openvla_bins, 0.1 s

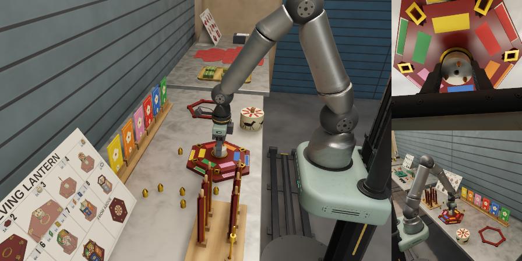R 92 69 1122, 0 86 51, 21 -50 84, 47. Base. Camera 1514, 0 -86 -52

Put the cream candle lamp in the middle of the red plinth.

128 130 129 128 128 128 87 128 128 128
